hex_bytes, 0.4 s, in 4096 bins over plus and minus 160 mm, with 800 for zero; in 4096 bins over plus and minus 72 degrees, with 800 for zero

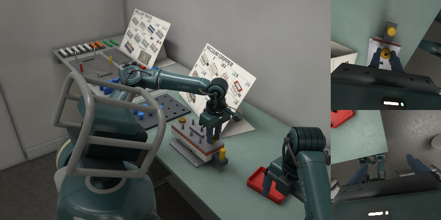R 296 621 513, 0 100 0, 57 0 -82, 110. L 172 703 892, 1 100 0, -80 1 -60, 27. Base. Camera 821, 0 54 84, 100 1 0

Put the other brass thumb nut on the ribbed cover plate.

800800800800800800000800800814800800800D84800800800
